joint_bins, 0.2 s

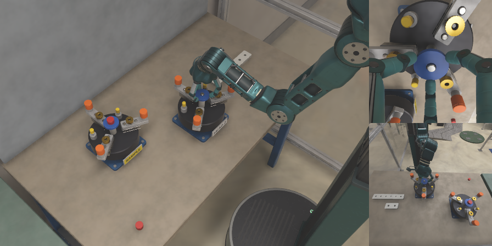R joints -1 15 103 -26 -86 -143, 502 -43 158, 0 0 -100, -74 67 0, 50, tips 0 -32 152, 30 17 152, -30 17 152. Torso joints 807. Camera 120 824 1221, 28 -53 -80, -88 -48 1

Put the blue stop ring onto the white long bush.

127 128 125 128 131 130 62 128 128 128 128 128 128 128 128 128 128
